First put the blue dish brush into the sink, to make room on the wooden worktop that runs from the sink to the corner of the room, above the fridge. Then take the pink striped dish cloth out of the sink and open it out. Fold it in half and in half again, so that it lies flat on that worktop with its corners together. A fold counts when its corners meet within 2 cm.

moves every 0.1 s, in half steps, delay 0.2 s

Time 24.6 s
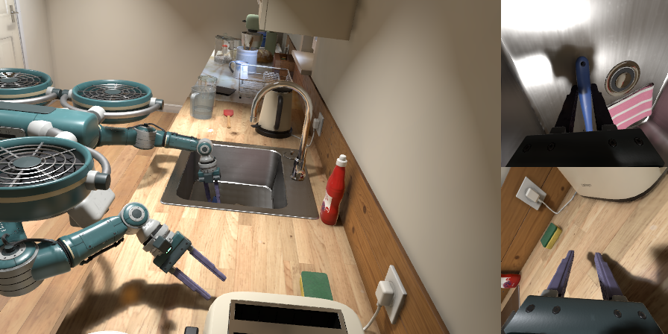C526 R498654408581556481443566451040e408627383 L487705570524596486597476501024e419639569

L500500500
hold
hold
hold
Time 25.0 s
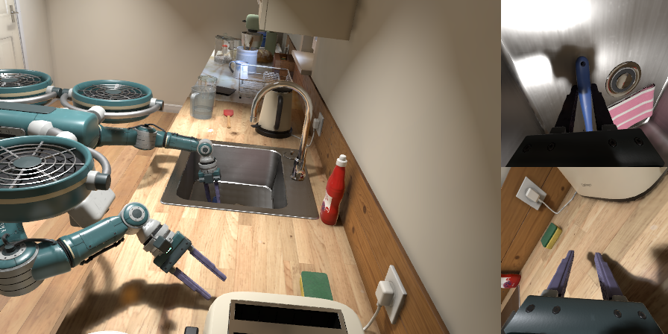C526 R498654408581556481443566451040e408627383 L487705570523596486597477501024e419639568

hold
hold
L500498500500500500518
hold
L500496500
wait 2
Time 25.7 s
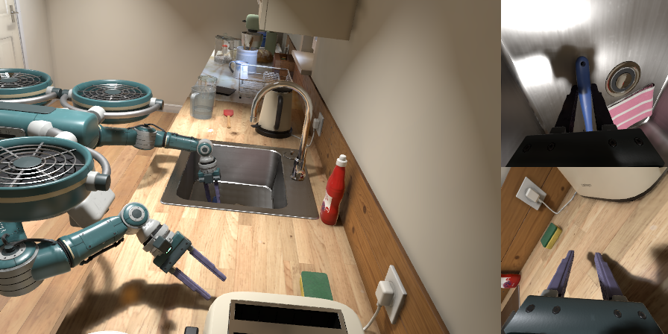C526 R498654408581556481443566451040e408627383 L487705570524596487597476501024e419639568

hold
hold
L500496500
L500484500
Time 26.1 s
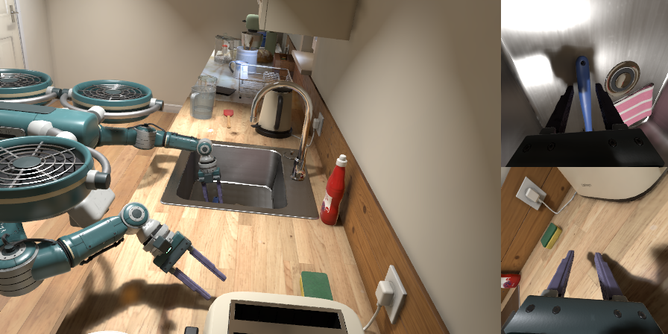C526 R498654408581556481443566451040e408627383 L487705570524596486597476501042e419639569

L500470500
L500454500
L500448500
L500462500
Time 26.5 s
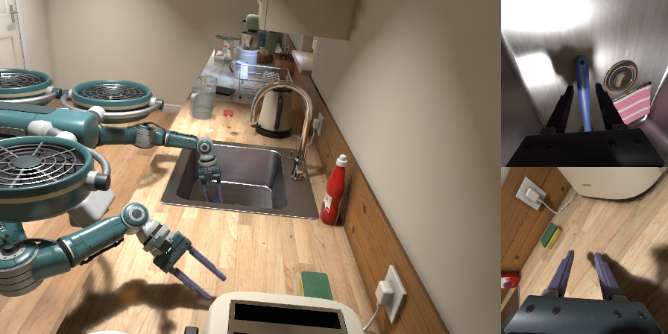C526 R498654408581556481443566451040e408627383 L487702570524596486597476501042e418638569

L500484500
hold
hold
hold
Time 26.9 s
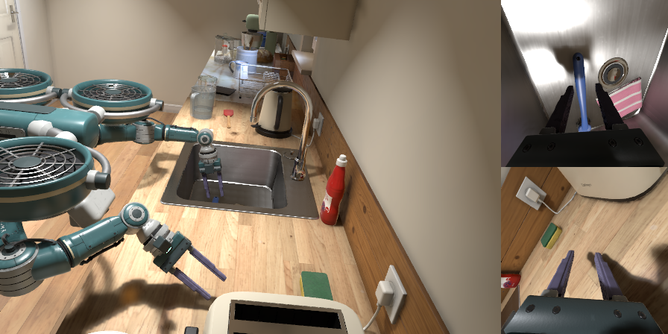C526 R498654408581556481443566451040e408627382 L487695571524596487597476501042e418635571

L506500493504506499500
L512498487513512499496
L523496475523522498500
L529496469532530496493
L535496462538536496500
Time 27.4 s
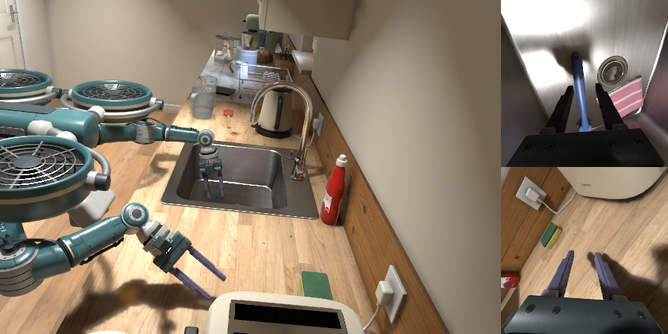C526 R498654408581556481443566451040e408627382 L488694569523597489597476496042e419634570

L538498461541536495492
L538500461539536494500
L538504461539538494497
L537508462538538496500
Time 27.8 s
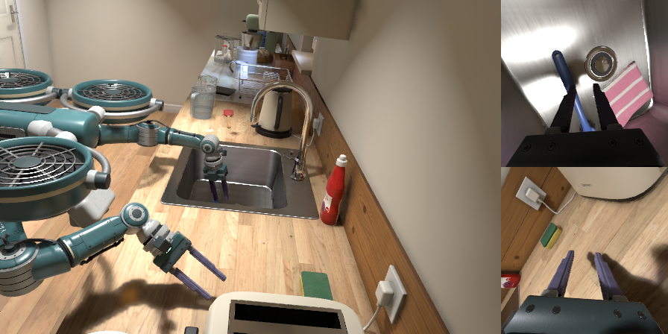C526 R498654408581556481443566451040e408627383 L494694563525597507593478470033e424634563

L538510461540536497497
L538512461538536496500
L535514462536534495500
L527512470530528496500
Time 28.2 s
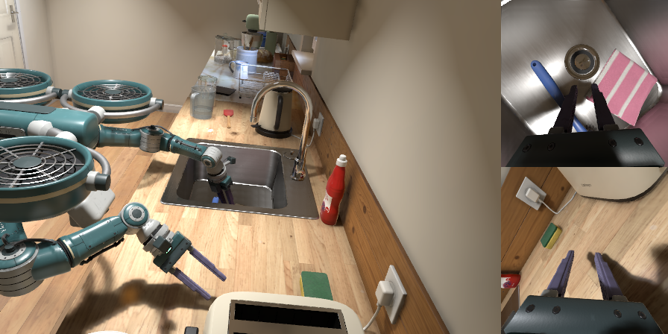C526 R498654408581556481443566451040e408627383 L502695555532591525581487443027e429634554

L518508478521520498500
L511504491
hold
L502500501501500498500
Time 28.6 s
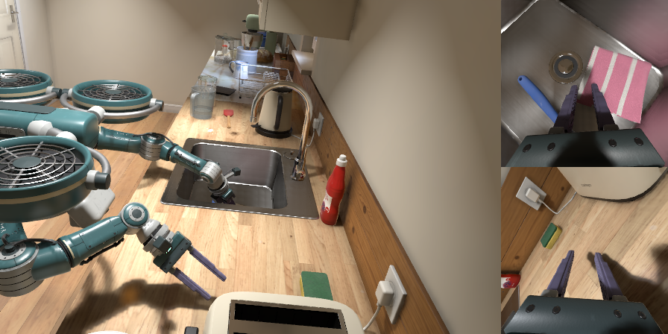C526 R498654408581556481443566451040e408627383 L507697549540584536568499427027e432636545

hold
hold
hold
L498506499500500500497
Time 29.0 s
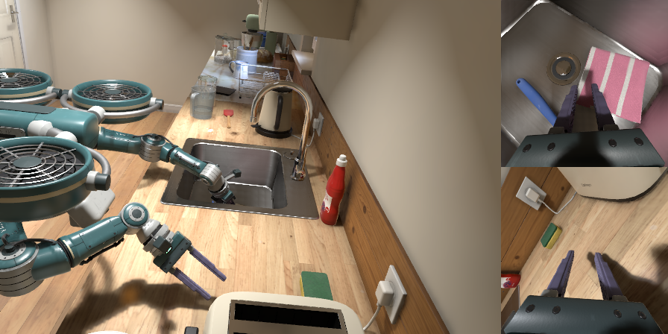C526 R498654408581556481443566451040e408627382 L508697549541583537567500426027e432637544

L496516499500500500496
L494526500
L496530501
L498526499
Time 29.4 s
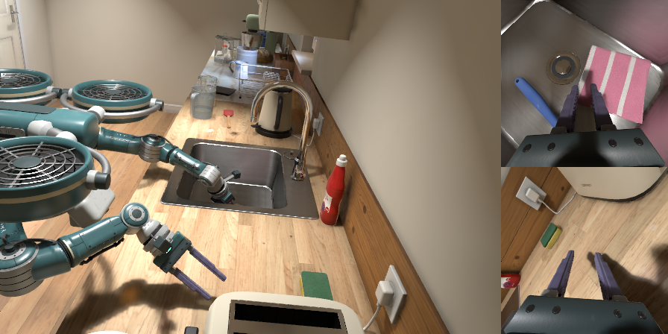C526 R498654408581556481443566451040e408627382 L508699549541583537567500426023e432637544

L498520499
L498516499
L500510500
hold
